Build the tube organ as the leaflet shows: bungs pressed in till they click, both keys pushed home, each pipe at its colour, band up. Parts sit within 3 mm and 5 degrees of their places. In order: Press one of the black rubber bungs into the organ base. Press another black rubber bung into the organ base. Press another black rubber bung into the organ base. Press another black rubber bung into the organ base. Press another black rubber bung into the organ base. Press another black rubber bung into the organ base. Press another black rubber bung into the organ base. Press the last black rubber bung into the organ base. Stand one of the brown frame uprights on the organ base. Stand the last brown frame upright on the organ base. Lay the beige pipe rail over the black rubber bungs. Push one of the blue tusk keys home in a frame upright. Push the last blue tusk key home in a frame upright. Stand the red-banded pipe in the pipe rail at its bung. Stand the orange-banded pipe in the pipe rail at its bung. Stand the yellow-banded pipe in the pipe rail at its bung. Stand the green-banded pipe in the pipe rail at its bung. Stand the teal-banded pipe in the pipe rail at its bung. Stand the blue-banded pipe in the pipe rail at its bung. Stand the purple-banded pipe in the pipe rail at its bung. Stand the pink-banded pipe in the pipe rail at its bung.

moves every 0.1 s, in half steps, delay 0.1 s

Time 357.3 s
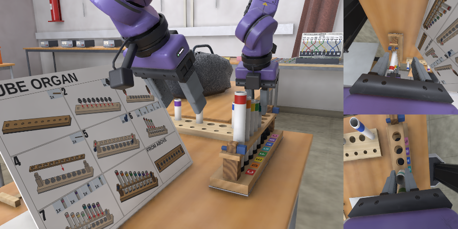C515 R557551439514595527589500455024e586446478 L506530377537582544423501564061e504461274

R500506500
R500506500
hold
R500508500
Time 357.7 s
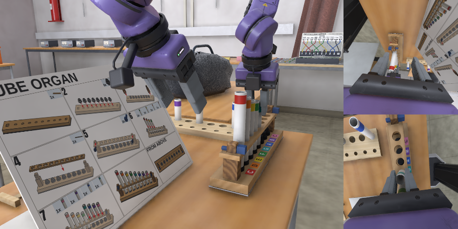C515 R557551439514595527589500455024e586447478 L506530377537582544423500564061e504461274

hold
R500510500
R499500502
hold
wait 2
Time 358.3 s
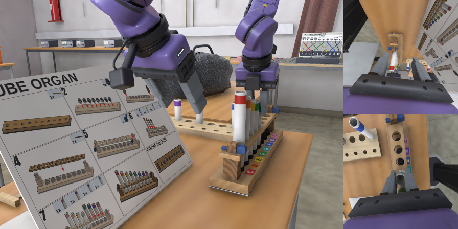C515 R557551439514595527589500455024e585447478 L506530377537582544423501564061e504461274

R500500500
hold
hold
hold
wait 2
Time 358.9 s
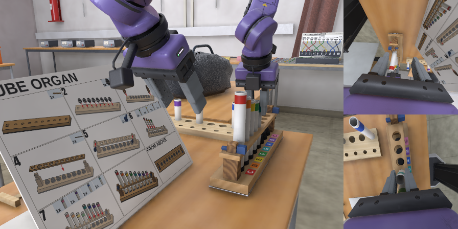C515 R557551439514595527589500455024e586447478 L506530377537582544423501564061e504461274

hold
R500500500500500500514
R500500500500500500510
hold
hold
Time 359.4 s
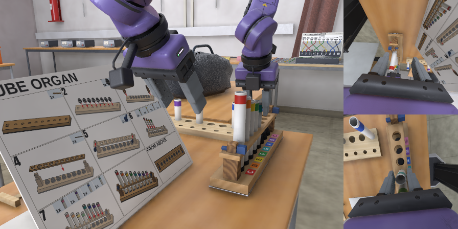C515 R557551439514595527589500455034e586447478 L506530377537582544423501564061e504461274

hold
R502490501
R502480501
R502462501
R502450501
R495440514496498502500
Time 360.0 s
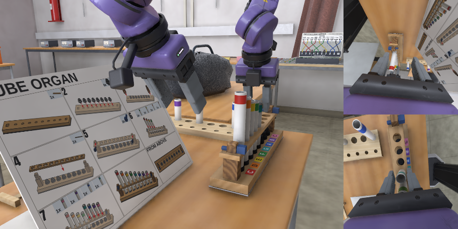C515 R557547439514595527589500455034e588444479 L506530377537582544423501564061e504461274

R487442530493496503504
R476464556488494504500
R468490578484490506500
R470512593481490506500
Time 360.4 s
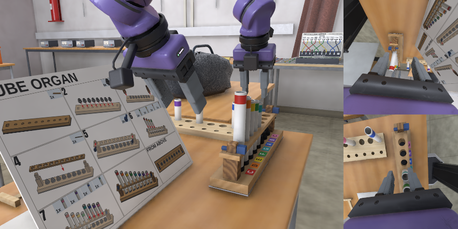C515 R555540444512596524590500457038e594440481 L506530377537582544423501564061e504461274

R477520601482488509500
R486524605482488509500
R495522606482488509504
R503520604482488509500
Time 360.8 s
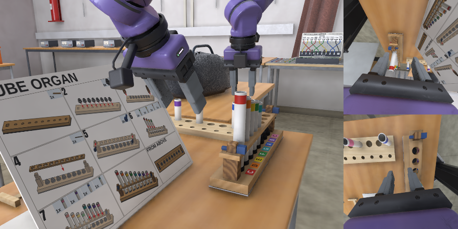C515 R551543459507599514593499463038e605443488 L506530377537582544423501564061e504461274

R509520603483490507500
R510520602484490509500
R509522596485492507500
R508526583488492506500
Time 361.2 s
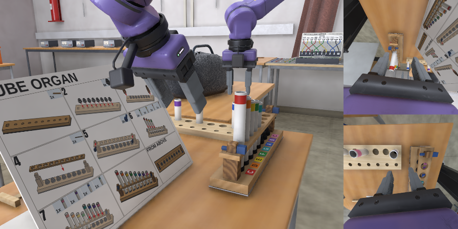C515 R552546475502600504595499468042e618447492 L506530377537582544423501564061e504461274

R505530567489494505500
R502532543
R501530523
R500522507
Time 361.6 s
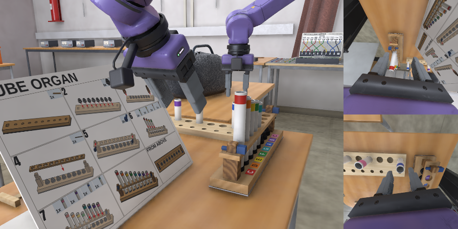C515 R552551485500600499596500471042e623451493 L506530377537582544423501564061e504461274

hold
hold
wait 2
R498504499500500500503
R498508499500500500497
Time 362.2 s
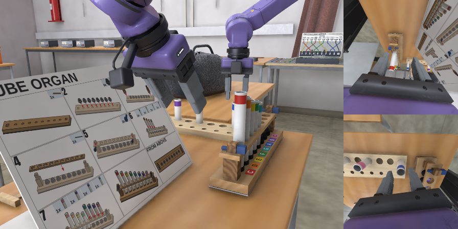C515 R552553485499600499596500471042e623453493 L506530377537582544423501564061e504461274

R499514497
R499520497
R499528497
R499532497
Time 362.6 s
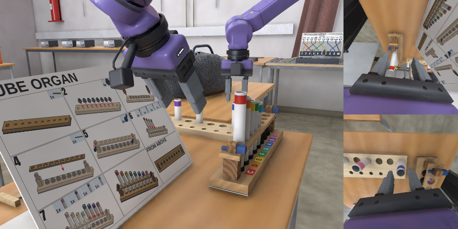C515 R552555485500600499596500471039e621454494 L506530377537582544423501564061e504461274

R499532497
R499530497503500499503
R498524499
R500518500
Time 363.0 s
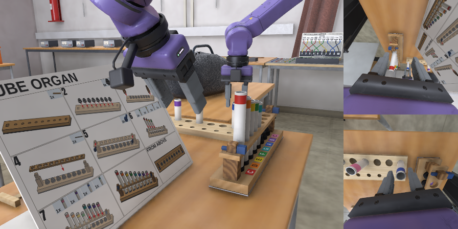C515 R552560484500600499596500471042e619456494 L506530377537582544423501564061e504461274

R500510500500500500496
hold
R500502500
R500500500500500500462
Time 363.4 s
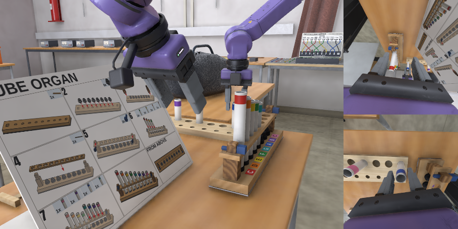C515 R552562484500600500596500471038e618456494 L506530377537582544423501564061e504461274

hold
hold
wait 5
R500492500
R500484500
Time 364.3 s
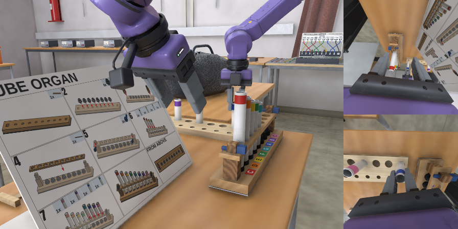C515 R552562484500600500596500471024e618456494 L506530377537582544423501564061e504461274

R500470500
R500458500
R499444497
R498432492
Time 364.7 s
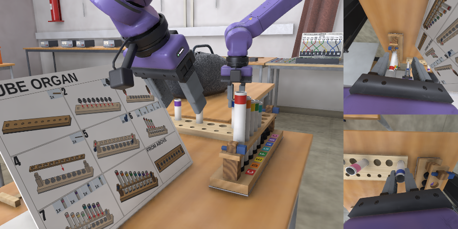C515 R552558484500600500596500471024e620455493 L506530377537582544423501564061e504461274

R498424479
R497418466
R497418452
R500422440
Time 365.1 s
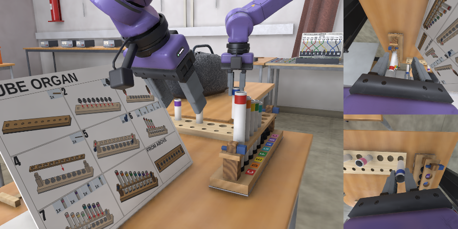C515 R552548482499600500596500471024e623450493 L506530377537582544423501564061e504461274

R507434427
R515450415
R522468405
R527482402
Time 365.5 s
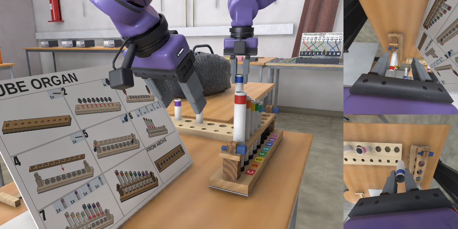C515 R552537472500600500596500471024e625445492 L506530377537582544423501564061e504461274

R530492400497500501500
R533496403
R534498409
R533504421
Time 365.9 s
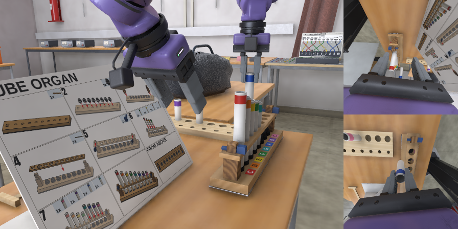C515 R557535457499600500596500471024e624444492 L506530377537582544423501564061e504461274

R526516438
R517526458
R509532477
R504528491
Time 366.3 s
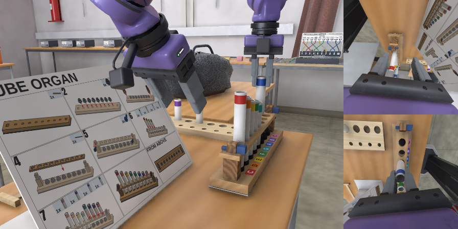C515 R561536446499600499596500471024e621444491 L506530377537582544423501564061e504461274

R502520497
hold
hold
hold
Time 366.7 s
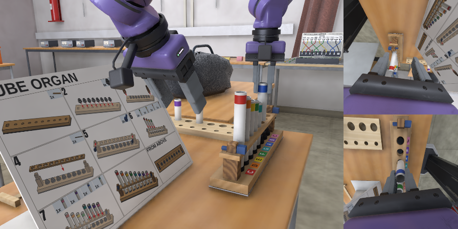C515 R561540445499600499596500471024e619445491 L506530377537582544423501564061e504461274

hold
R499502502
R499504502
R496506502
R496506502
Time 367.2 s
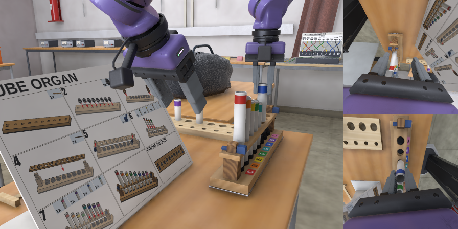C515 R561540445499600499596500471024e619445491 L506530377537582544423501564061e504461274

hold
R497504501
hold
R500502500
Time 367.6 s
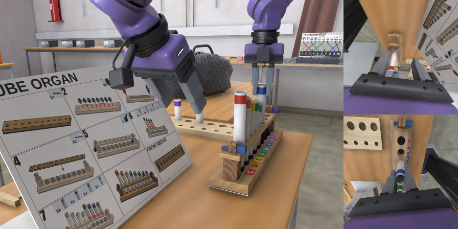C515 R561541445499600499596500471024e618446491 L506530377537582544423501564061e504461274

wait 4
R500498500
hold
hold
R500500500
R502502501
R501506503
R501508503
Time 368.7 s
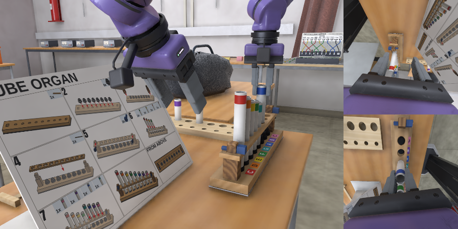C515 R561541446499600499596500471024e618446491 L506530377537582544423501564061e504461274

R499510502
R499514502
R499518502
R499500502
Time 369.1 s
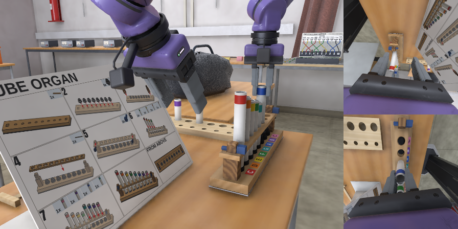C515 R561541445500600499596500471024e618446491 L506530377537582544423500564061e504461274

hold
hold
hold
hold
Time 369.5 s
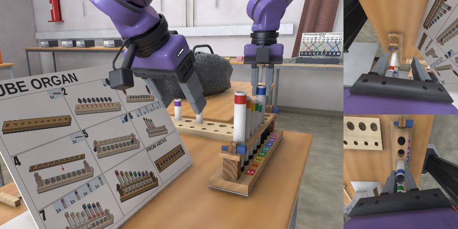C515 R561541446500600499596500471024e618446492 L506530377537582544423501564061e504461274

hold
hold
hold
hold
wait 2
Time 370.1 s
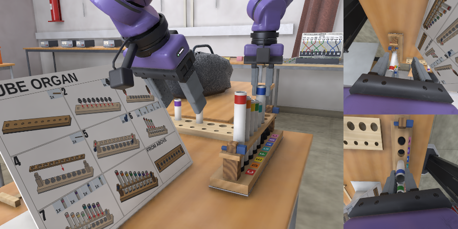C515 R561541446499600499596500471024e618446492 L506530377537582544423501564061e504461274

hold
hold
R501500498
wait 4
R500502500
R500504500
R501506498
R501508498
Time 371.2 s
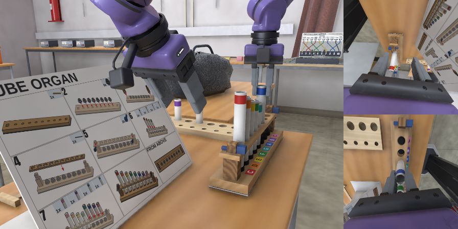C515 R561541445499600499596500471024e618446492 L506530377537582544423501564061e504461274

R501512498
R500516500
R500520500
R499500502
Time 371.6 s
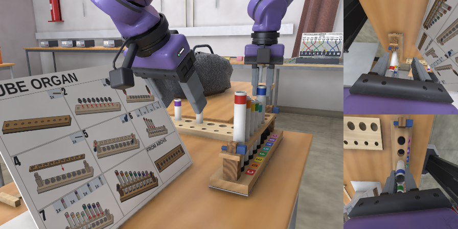C515 R561541445499600500596501471024e617446491 L506530377537582544423500564061e504461274

R501500503
hold
R501500503500500500500
hold
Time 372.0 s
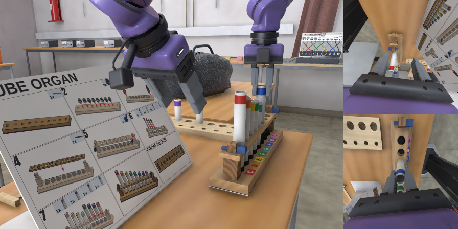C515 R561541445499600499596500471024e618446491 L506530377537582544423501564061e504461274

hold
hold
R500500500
hold
hold
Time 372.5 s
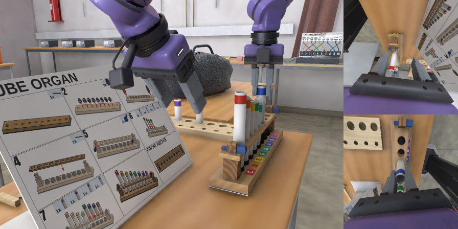C515 R561541445500600499596500471024e618446491 L506530377537582544423501564061e504461274

hold
R500498500
R498496499
hold
R499498497
hold
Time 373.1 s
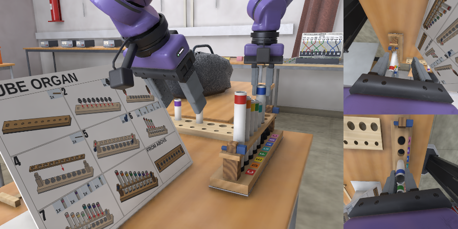C515 R560541445499600499596500471024e618446491 L506530377537582544423501564061e504461274

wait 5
R501500498
hold
hold
hold
hold
R500502500
R500504500
R499508502
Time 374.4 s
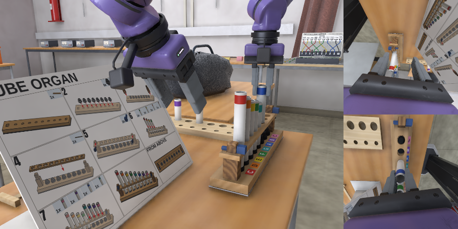C515 R561541445499600499596500471024e617446491 L506530377537582544423501564061e504461274

R499510502
R500512500
R500514500
R500516500
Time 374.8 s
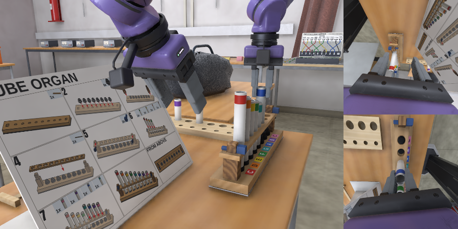C515 R560542445499600499596500471024e617446491 L506530377537582544423501564061e504461274

R500516500
R500516500
R501516498
R503516499
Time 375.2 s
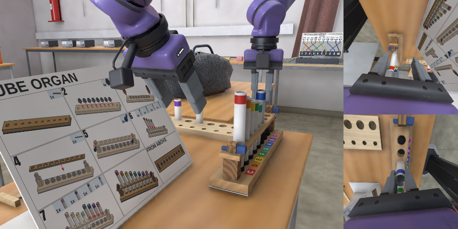C515 R560545445499600499596500471024e616447491 L506530377537582544423501564061e504461274

R502516501
R502516501
R500516500
R500516500
